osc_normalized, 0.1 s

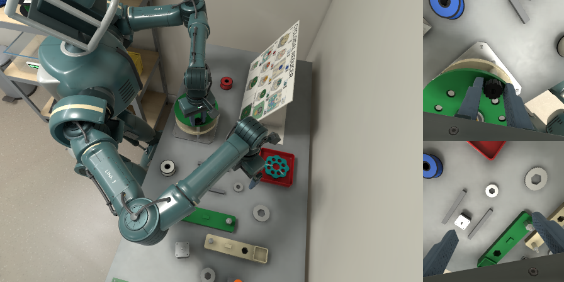R 462 -319 181, 0 0 -100, 54 -84 0, 106. L 349 -93 129, 0 0 -100, -93 -36 0, 30. Base. Camera 330 -622 883, 7 50 -86, 100 -8 3

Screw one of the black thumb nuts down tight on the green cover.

[0.000, 0.000, 0.000, 0.000, 0.000, 0.000, -0.92, 0.000, 0.000, 0.000, 0.000, 0.001, 0.335, 0.46, 0.000, 0.000, 0.000]
